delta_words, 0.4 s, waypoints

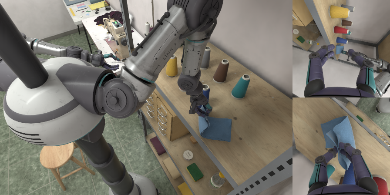R 169 533 357, 38 91 -16, -84 41 35, 0, tips 0 -9 97, 8 0 98, -8 2 97. L -160 461 583, 95 31 -1, 31 -95 0, 25, tips 0 19 96, 8 -18 97, -8 -18 97. Camera 613, -6 77 64, 100 8 0

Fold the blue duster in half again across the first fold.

R right 30 down 5 near 12 tipaway 6 ccw 1 tipleft 15t500534468i500472476m500473478 L right 0 open 1i500500500m500500500
